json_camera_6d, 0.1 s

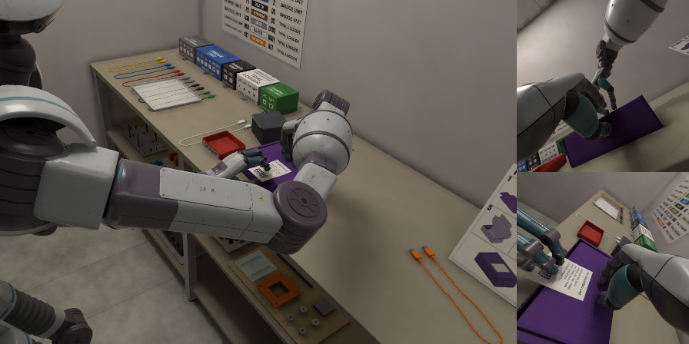R 110 -47 1397, -5 82 57, -49 -51 70, 18, tips 20 39 152, 30 77 154, 6 78 154. L 3 7 1332, 70 16 70, -46 85 26, 36, tips 21 -30 153, 30 -86 154, 6 -86 154. Base. Camera 1697, 6 -82 -57
{"right": {"position": [0.110, -0.047, 1.397], "rotation": [-0.869, 0.247, -0.429, -0.492, -0.512, 0.704], "gripper": 0.018, "thumb": [0.020, 0.039, 0.152], "index": [0.030, 0.077, 0.154], "middle": [0.006, 0.078, 0.154]}, "left": {"position": [0.003, 0.007, 1.332], "rotation": [0.550, 0.499, -0.669, -0.457, 0.851, 0.259], "gripper": 0.036, "thumb": [0.021, -0.030, 0.153], "index": [0.030, -0.086, 0.154], "middle": [0.006, -0.086, 0.154]}, "base": [0.000, 0.000, 0.000]}

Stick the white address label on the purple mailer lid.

{"right": {"position": [0.112, -0.039, 1.403], "rotation": [-0.871, 0.246, -0.426, -0.490, -0.506, 0.710], "gripper": 0.023, "thumb": [0.020, 0.037, 0.154], "index": [0.030, 0.083, 0.156], "middle": [0.006, 0.080, 0.155]}, "left": {"position": [0.005, 0.007, 1.336], "rotation": [0.551, 0.499, -0.669, -0.458, 0.851, 0.257], "gripper": 0.036, "thumb": [0.021, -0.030, 0.153], "index": [0.030, -0.086, 0.154], "middle": [0.006, -0.086, 0.154]}, "base": [0.000, 0.000, 0.000]}
